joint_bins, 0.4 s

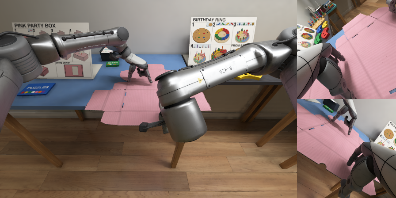R joints 94 44 -75 139 -126 101 -68, 452 -57 818, 18 0 -98, 98 0 18, 25, tips 15 22 122, 17 79 124, 7 47 81, -11 43 71. L joints 92 43 -80 76 125 -60 -45, 715 45 829, 0 0 -100, -2 100 0, 73, tips 9 10 133, 17 -110 135, 7 -47 81, -11 -43 72. Torso joints 501. Base. Head 0 41. Camera 140 0 1208, 75 0 -66, 0 -100 0

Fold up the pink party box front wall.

131 128 126 128 129 127 130 61 128 128 128 128 128 128 128 128 128 128 128 128 128 126 129 126 129 126 126 179 128 128 128 128 128 128 128 128 128 128 128 128 126 128 128 128 128 128
